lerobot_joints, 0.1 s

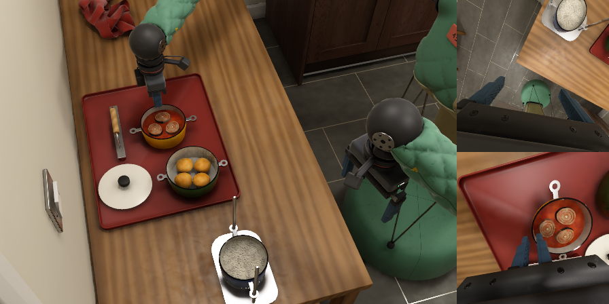R joints 89 52 -88 88 -91 90 -129, 869 -389 82, 0 0 -100, 27 96 0, 15. L joints 84 46 -60 112 96 -116 66, 694 215 288, 0 0 -100, 0 -100 0, 110. Torso joints 592. Camera 1200 533 1153, -31 -50 -81, -86 52 0
{"right_j1.pos": 88.6, "right_j2.pos": 52.4, "right_j3.pos": -88.1, "right_j4.pos": 87.9, "right_j5.pos": -91.2, "right_j6.pos": 90.2, "right_j7.pos": -129.1, "right_grip.pos": 14, "left_j1.pos": 84.4, "left_j2.pos": 46.2, "left_j3.pos": -59.6, "left_j4.pos": 112.1, "left_j5.pos": 96.1, "left_j6.pos": -115.7, "left_j7.pos": 66.1, "left_grip.pos": 100, "t1.pos": 592.5}

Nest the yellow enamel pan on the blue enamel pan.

{"right_j1.pos": 88.3, "right_j2.pos": 52.3, "right_j3.pos": -88.2, "right_j4.pos": 87.9, "right_j5.pos": -91.4, "right_j6.pos": 89.9, "right_j7.pos": -129.1, "right_grip.pos": 14, "left_j1.pos": 84.4, "left_j2.pos": 46.2, "left_j3.pos": -59.7, "left_j4.pos": 112.1, "left_j5.pos": 96.1, "left_j6.pos": -115.7, "left_j7.pos": 66.1, "left_grip.pos": 100, "t1.pos": 592.4}
